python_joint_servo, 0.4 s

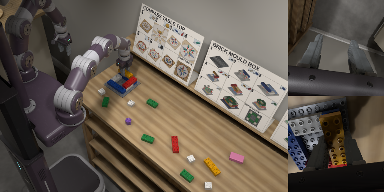R joints -19 65 14 51 0 48 107, 574 -10 56, 3 1 -100, 100 4 3, 31. L joints 22 20 35 98 0 27 -11, 394 322 131, 0 0 -100, -19 98 0, 48. Torso joints 805. Base. Camera -407 -1050 1448, 49 44 -75, 69 -73 2
right.servo_j([-0.336, 1.143, 0.240, 0.894, -0.004, 0.834, 1.872])
right.gripper.move(0.031)
left.servo_j([0.380, 0.347, 0.608, 1.713, 0.003, 0.476, -0.189])
left.gripper.move(0.048)
torso.move(0.805)
base.move(0.000, 0.000, 0.000)

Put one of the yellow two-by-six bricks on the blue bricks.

right.servo_j([-0.334, 1.157, 0.243, 0.888, -0.004, 0.821, 1.871])
right.gripper.move(0.021)
